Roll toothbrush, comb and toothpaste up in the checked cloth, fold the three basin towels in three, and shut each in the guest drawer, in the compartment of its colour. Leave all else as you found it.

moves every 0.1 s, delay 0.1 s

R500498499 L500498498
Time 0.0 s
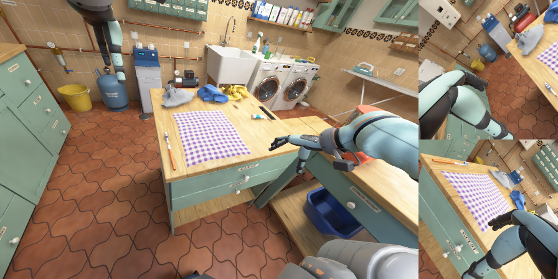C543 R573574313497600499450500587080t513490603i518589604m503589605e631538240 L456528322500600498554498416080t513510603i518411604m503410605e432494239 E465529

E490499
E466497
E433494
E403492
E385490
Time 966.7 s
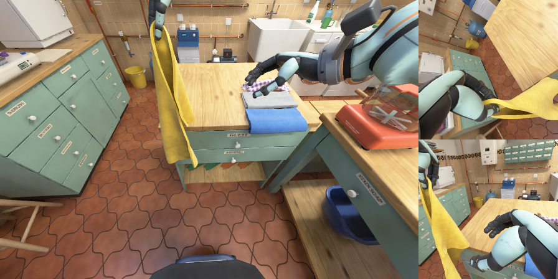C550 R526538316422562498500504600045t513511604i518568605m503569605e622526258 L471519338477592469536479409000t513468604i518454604m503458606e441498279 E497534

hold
hold
R486511498499504500500t500501500i500499500m500499500
R474523498498507500500t500502500i500498500m500497500
R469526497498508500500t500505500i500497500m500499500
R468526496498509500500t500502500m500498500
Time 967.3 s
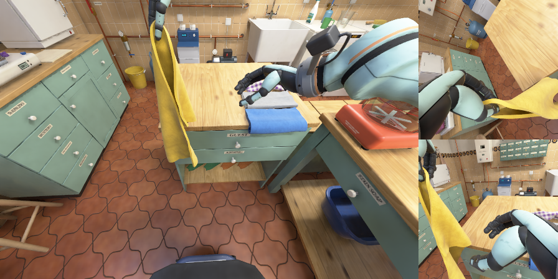C550 R519545316421562502507506600043t513512604i518567605m503567605e619528263 L471519338477592469536479409000t513468604i518454604m503458606e441498279 E497534

R468525495498509500500t500503500i500498500
R468525495498508500500t500508499i499495499m500496499
R467526496498508501500t500501500i500499500m500499500
R466527497498509501500t500505500i500496500m500498500
R466527498498509500500t500498501i500500501
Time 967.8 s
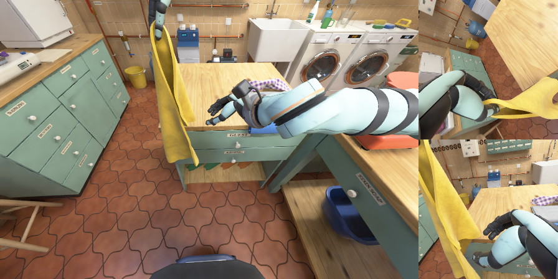C550 R500561315422561512522510597034t513517604i518563605m503565605e605535281 L471519338477592469536479409000t513468604i518454604m503458606e441498279 E497534

R469524498499508500500t500502500i500498500
R482513498499505500500t500498500i500501500m500498500
R494503498
Ri500501500
hold
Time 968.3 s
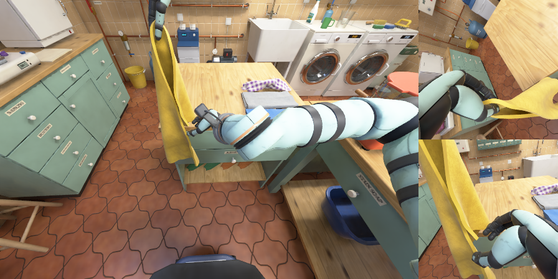C550 R490569315423562518531512594033t513517604i518563605m503563605e590541291 L471519338477592469536479409000t513468604i518454604m503458606e441498279 E497534

hold
hold
hold
hold
hold
hold
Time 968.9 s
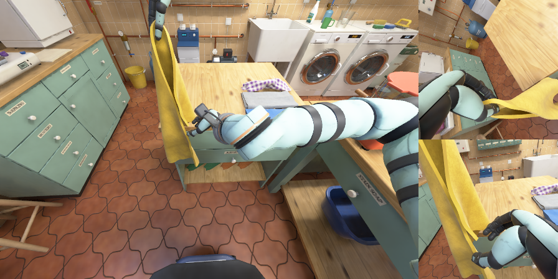C550 R490569315423562517531512594034t513516604i518563605m503562605e590541291 L471519338477592469536479409000t513468604i518454604m503458606e441498279 E497534

hold
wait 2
R500507502t500501500
R500514505t500505500i500497500m500499500
R500516505t500502500i500498500m500498500e501526500
R500515505t500504500i500497500m500499500e501531499
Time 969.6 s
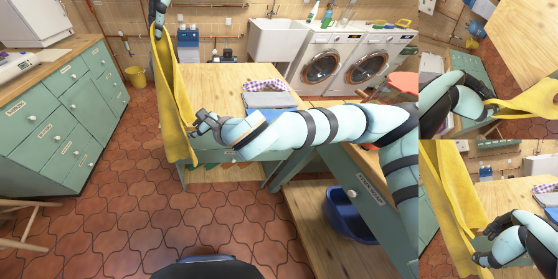C550 R490574317423562517531512594031t513518604i518561605m503562605e590544291 L471519338477592469536479409000t513468604i518454604m503458606e441498279 E497534

R498510508t501510498i500493499m500496500e499521500
R495504512t500501500i500499500m500500501
R493502513t500498500m500499500
R492502513t499495501
R490501508
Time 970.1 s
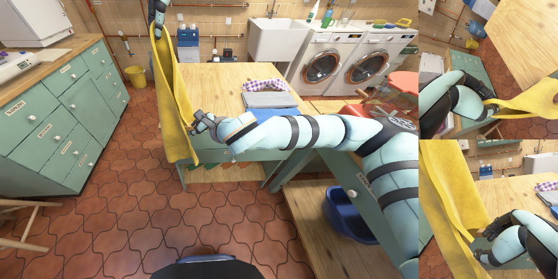C550 R488578323423562517531513594025t513521604i518559605m503560605e589553292 L471519338477592469536479409000t513468604i518454604m503458606e441498279 E497534

R490498503
R489496500
R489496499
R493497499
hold
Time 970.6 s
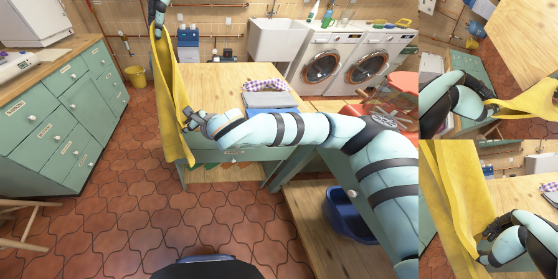C550 R483578325423562517531512594027t513519604i518559605m504560605e583554294 L471519338477592469536479409000t513468604i518454604m503458606e441498279 E497534

hold
hold
hold
hold
hold
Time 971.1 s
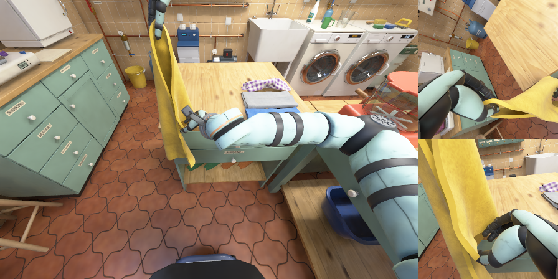C550 R482578325423562517531512594027t513519604i518559605m504560605e583554294 L471519338477592469536479409000t513468604i518454604m503458606e441498279 E497534

hold
hold
hold
hold
hold
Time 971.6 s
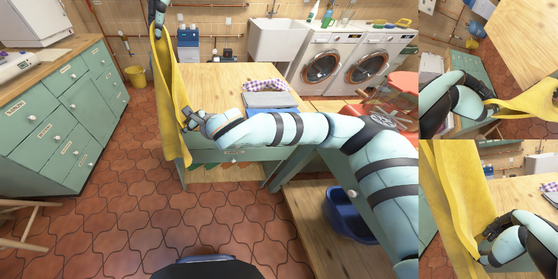C550 R482578325423562517531512594027t513519604i518559605m504560605e583554294 L471519338477592469536479409000t513468604i518454604m503458606e441498279 E497534

hold
hold
hold
hold
hold
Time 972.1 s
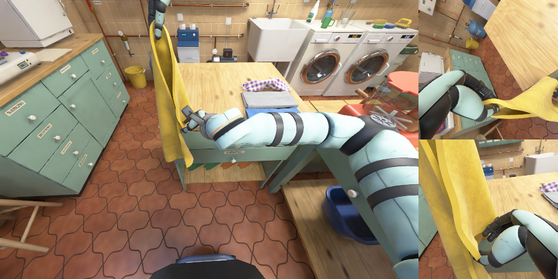C550 R482578325423562517531512594027t513519604i518559605m504560605e583554294 L471519338477592469536479409000t513468604i518454604m503458606e441498279 E497534

hold
hold
hold
hold
hold
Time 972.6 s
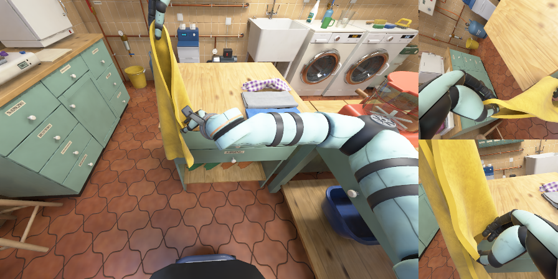C550 R482578325423562517531512594027t513519604i518559605m504560605e583554294 L471519338477592469536479409000t513468604i518454604m503458606e441498279 E497534

hold
hold
hold
hold
hold
